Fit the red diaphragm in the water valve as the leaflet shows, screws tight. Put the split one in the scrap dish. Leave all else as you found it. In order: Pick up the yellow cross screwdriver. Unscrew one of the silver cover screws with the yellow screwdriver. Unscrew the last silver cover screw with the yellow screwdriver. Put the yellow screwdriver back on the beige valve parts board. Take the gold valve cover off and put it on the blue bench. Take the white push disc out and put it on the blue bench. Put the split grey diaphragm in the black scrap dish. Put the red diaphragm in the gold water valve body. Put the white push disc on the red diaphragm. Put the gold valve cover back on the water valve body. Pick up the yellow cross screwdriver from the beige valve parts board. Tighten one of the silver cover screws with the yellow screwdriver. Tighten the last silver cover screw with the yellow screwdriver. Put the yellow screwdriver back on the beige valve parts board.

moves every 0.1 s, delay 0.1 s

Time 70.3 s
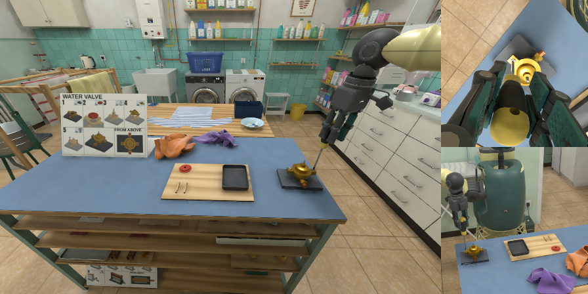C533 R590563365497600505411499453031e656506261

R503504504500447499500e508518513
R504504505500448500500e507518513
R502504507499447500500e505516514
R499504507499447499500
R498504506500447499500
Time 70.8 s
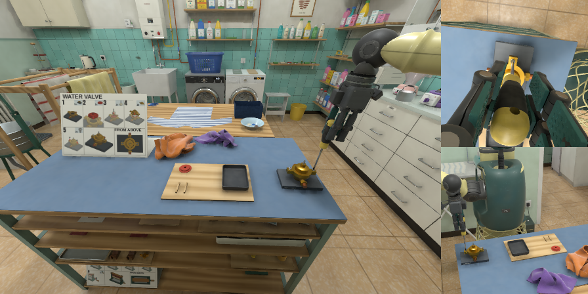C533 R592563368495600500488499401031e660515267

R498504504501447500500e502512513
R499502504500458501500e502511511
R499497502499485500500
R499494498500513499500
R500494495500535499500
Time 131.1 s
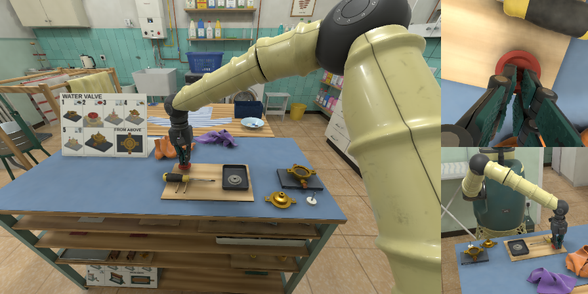C533 R462604389500600500400500508009e554499329

R516470498e518487489
R535480495e532487487
R552492493e545489486
R560499492e550491485
R559500490e550493484
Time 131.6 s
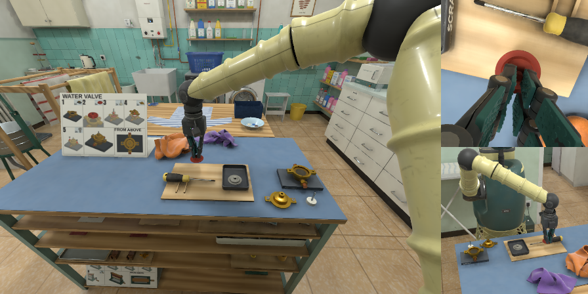C533 R479595387500600500400500508009e568493323

R558500489e548495482
R559499490e548496480
R560499492e548498479
R561499493e548500478
R561499493e547502476
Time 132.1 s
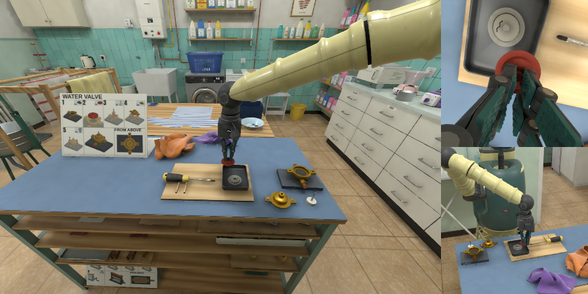C533 R511595382499600500400499508009e595490312

R560500492e545504475
R559500493e544506474
R559500493e543507474
R560499493e543508472
R560498492e542510470
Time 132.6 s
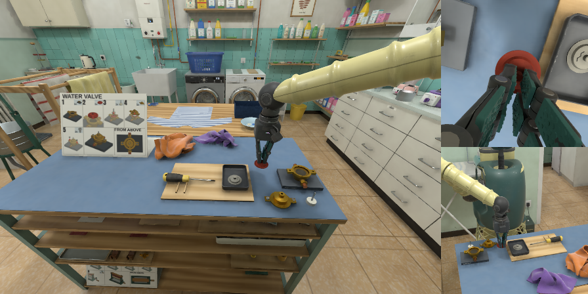C533 R543595377499600500400499508009e620493299

R559498491e539512469
R556498492e536512470
R549500494e530511475
R540501497e523510481
R526505498e514508489
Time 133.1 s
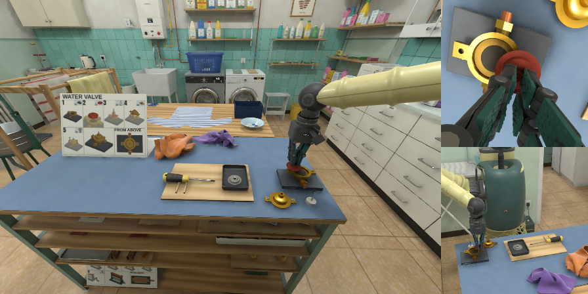C533 R572594373499600500400499508009e640500283

R514508499
R505506500
hold
hold
hold
R500501499
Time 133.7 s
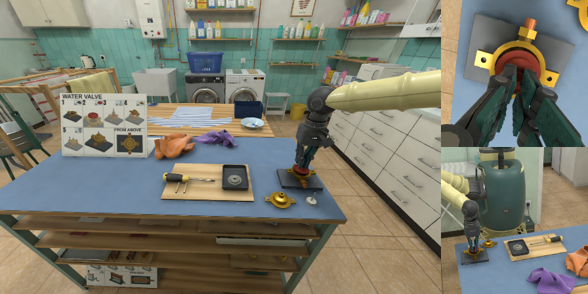C533 R578597373500600500400500508009e645502280

R501502499
R501503499
R500505499
R499505500
R499504500
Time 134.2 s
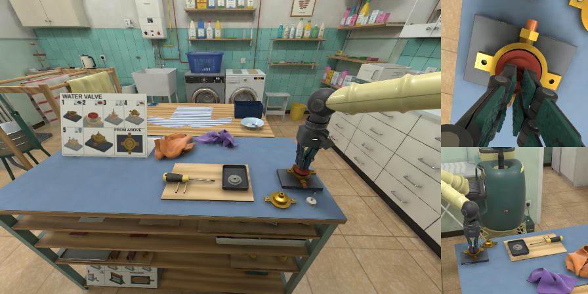C533 R578598372500600500400500508009e645503280

R500504500
R500504500
R500503500
hold
hold
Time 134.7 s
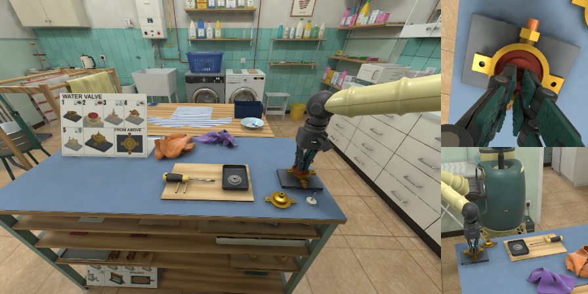C533 R578600373500600500400500508009e645503281

R500500500500500500534
hold
hold
hold
hold
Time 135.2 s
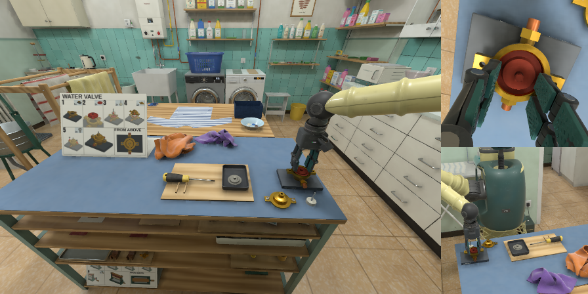C533 R578600373500600500400500508043e645503281

R499497500
R499495500
R499492499
R500490498
R500489492e504499491
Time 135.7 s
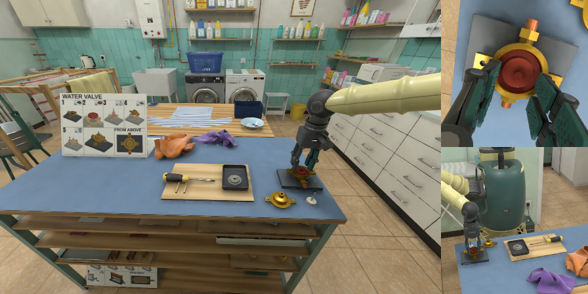C533 R578599372500600500400500508043e645502280

R501491484e508500485
R502494469e514501475
R502497456e518502467
R501499451e519504464
R500502453e518507467
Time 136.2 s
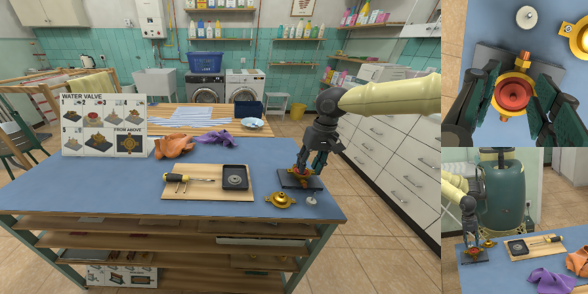C533 R579595360500600500400500508043e650502269

R500508463e515508476
R500513474e510507487
R499515486e505505497
R499512495
R499507499
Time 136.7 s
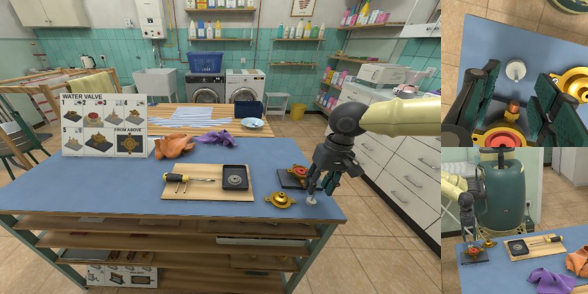C533 R579599343500600500400500508043e657506258

hold
hold
R500499500
R500501500500500500504
R499508500
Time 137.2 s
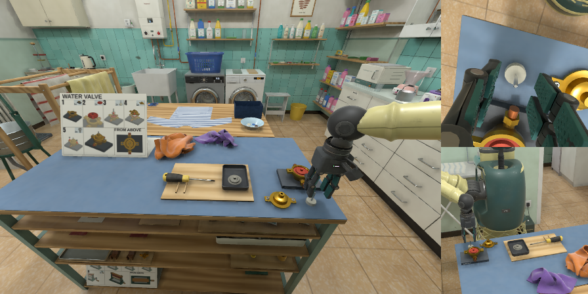C533 R579601342500600500400500508043e657506259

R498516500
R499521501
R499522501e501506510
R499519500e501506509
R499513501501500500500e500503506
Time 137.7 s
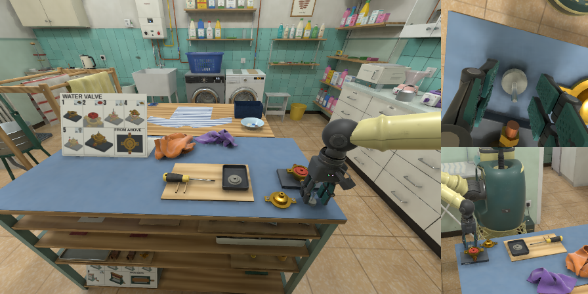C533 R578611343500600500400500508047e657508263

R499506500e500501503
Re500501501
hold
hold
R500499500500500500460
R500499500500500500460
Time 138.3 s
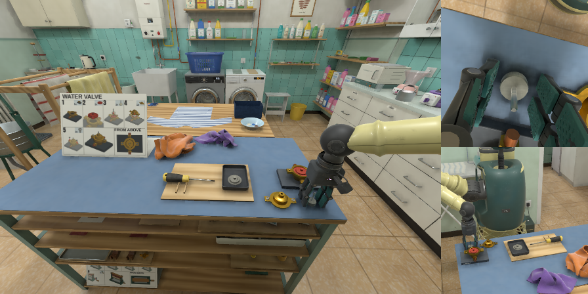C533 R578613343500600500400500508047e657509264

R501500499500500500460
R500500499500500500490
R500497500500500500490
R500493500500500500490
R499487499
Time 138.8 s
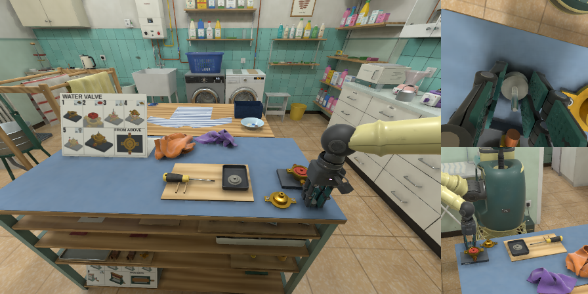C533 R578613343500600500400500508029e657509264

R499481499e500496492
R499474500e499495491
R499469500e499494489
R498469507e495491495
R498472519e490490505
